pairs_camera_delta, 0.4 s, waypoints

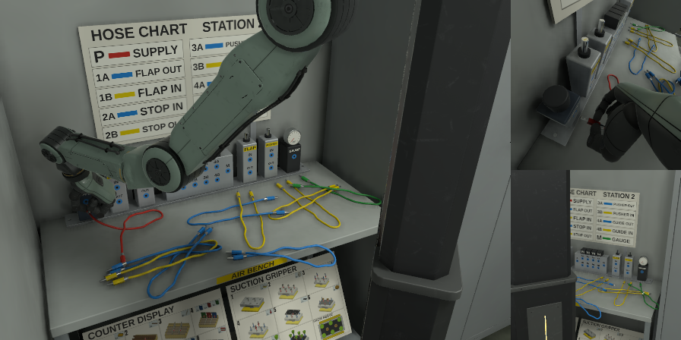R -464 119 1227, -45 75 49, 83 15 53, 0, tips 23 43 129, 26 68 131, 8 55 75, -14 52 67. Base. Camera 733, 0 -89 -46

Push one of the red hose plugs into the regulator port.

position x=-5 y=-6 z=+9 rotation rx=-0.2 ry=+1.6 rz=+0.1 grip=+1 thumb thumb_x=+2 thumb_y=+12 thumb_z=-7 index index_x=+1 index_y=-14 index_z=-9 middle middle_x=+0 middle_y=-1 middle_z=+0 ring ring_x=+0 ring_y=+0 ring_z=+0 | base forward=+0 left=+0 turn_left=+0.0
